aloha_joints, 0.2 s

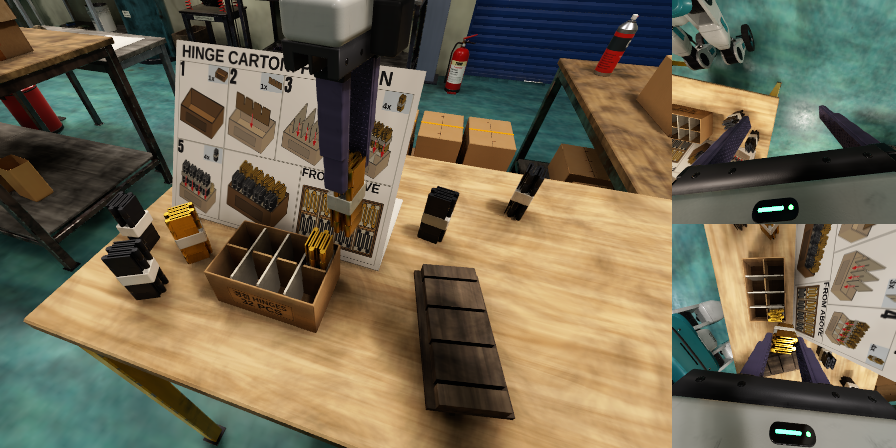R joints 125 14 -99 82 -57 95 8, 439 -33 215, 0 0 -100, 85 -53 0, 44. L joints -6 123 22 89 123 -103 11, 377 462 256, 0 0 -100, 0 100 0, 128. Torso joints 293. Base. Head -3 45. Camera 152 -4 415, 71 -4 -71, -5 -100 0
[-0.112, 2.142, 0.379, 1.547, 2.146, -1.791, 0.185, 1.00, 2.174, 0.247, -1.732, 1.427, -0.997, 1.657, 0.140, 0.34, 0.293, 0.000, 0.000, 0.000, -0.053, 0.786]

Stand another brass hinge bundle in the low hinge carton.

[-0.110, 2.140, 0.378, 1.548, 2.146, -1.792, 0.185, 1.00, 2.145, 0.141, -1.699, 1.323, -1.009, 1.669, 0.035, 0.26, 0.294, 0.000, 0.000, 0.000, -0.050, 0.786]
